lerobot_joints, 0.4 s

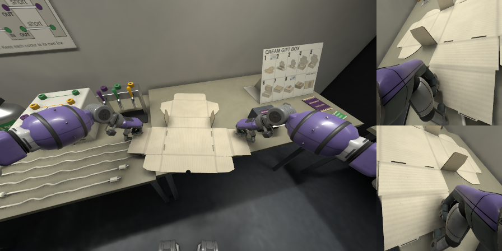R joints 71 55 -64 85 78 -50 -23, 520 -269 -7, -10 -11 -99, 70 70 -15, 4, tips 14 15 107, 19 33 78, 5 34 78, -9 31 73. L joints 82 54 -79 82 86 -45 -26, 529 260 -9, -9 10 -99, -67 73 14, 3, tips 15 -15 108, 19 -32 79, 5 -34 78, -9 -31 73. Torso joints 441. Base. Head 0 50. Camera 159 0 520, 64 0 -76, 0 -100 0
{"right_j1.pos": 71.0, "right_j2.pos": 54.9, "right_j3.pos": -63.5, "right_j4.pos": 84.9, "right_j5.pos": 77.7, "right_j6.pos": -50.2, "right_j7.pos": -23.0, "right_grip.pos": 4, "right_thumb_x.pos": 13.9, "right_thumb_y.pos": 14.7, "right_thumb_z.pos": 107.3, "right_index_x.pos": 19.1, "right_index_y.pos": 32.7, "right_index_z.pos": 78.0, "right_middle_x.pos": 5.5, "right_middle_y.pos": 34.2, "right_middle_z.pos": 77.9, "right_ring_x.pos": -9.0, "right_ring_y.pos": 30.9, "right_ring_z.pos": 73.0, "left_j1.pos": 81.9, "left_j2.pos": 54.3, "left_j3.pos": -79.0, "left_j4.pos": 81.6, "left_j5.pos": 86.0, "left_j6.pos": -44.5, "left_j7.pos": -25.9, "left_grip.pos": 3, "left_thumb_x.pos": 14.7, "left_thumb_y.pos": -15.0, "left_thumb_z.pos": 107.7, "left_index_x.pos": 19.4, "left_index_y.pos": -32.4, "left_index_z.pos": 78.8, "left_middle_x.pos": 5.2, "left_middle_y.pos": -33.6, "left_middle_z.pos": 78.4, "left_ring_x.pos": -9.0, "left_ring_y.pos": -31.1, "left_ring_z.pos": 73.2, "t1.pos": 440.9, "forward.pos": 0.0, "left.pos": 0.0, "turn_left.pos": 0.0, "pan.pos": -0.1, "tilt.pos": 49.9}

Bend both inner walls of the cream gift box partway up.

{"right_j1.pos": 71.5, "right_j2.pos": 55.3, "right_j3.pos": -63.2, "right_j4.pos": 86.4, "right_j5.pos": 77.6, "right_j6.pos": -51.0, "right_j7.pos": -21.7, "right_grip.pos": 3, "right_thumb_x.pos": 16.1, "right_thumb_y.pos": 15.6, "right_thumb_z.pos": 107.9, "right_index_x.pos": 19.1, "right_index_y.pos": 32.8, "right_index_z.pos": 78.0, "right_middle_x.pos": 5.5, "right_middle_y.pos": 34.1, "right_middle_z.pos": 77.8, "right_ring_x.pos": -9.0, "right_ring_y.pos": 30.8, "right_ring_z.pos": 73.0, "left_j1.pos": 82.5, "left_j2.pos": 54.7, "left_j3.pos": -78.9, "left_j4.pos": 83.3, "left_j5.pos": 85.3, "left_j6.pos": -45.3, "left_j7.pos": -24.2, "left_grip.pos": 3, "left_thumb_x.pos": 16.1, "left_thumb_y.pos": -15.6, "left_thumb_z.pos": 107.7, "left_index_x.pos": 19.7, "left_index_y.pos": -32.2, "left_index_z.pos": 78.9, "left_middle_x.pos": 5.2, "left_middle_y.pos": -33.6, "left_middle_z.pos": 79.1, "left_ring_x.pos": -9.0, "left_ring_y.pos": -31.1, "left_ring_z.pos": 73.3, "t1.pos": 440.8, "forward.pos": 0.0, "left.pos": -0.1, "turn_left.pos": 0.0, "pan.pos": 0.1, "tilt.pos": 49.9}
